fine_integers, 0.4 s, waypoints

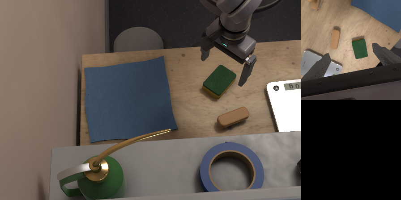R 483 246 1103, 0 0 -100, 0 -100 0, 110. Camera 1020 502 2010, -33 -33 -88, -66 75 -3
48335,24582,110324,-31414,-2,0,11000

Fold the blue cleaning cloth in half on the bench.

50828,23148,109223,-31626,1259,-395,7000
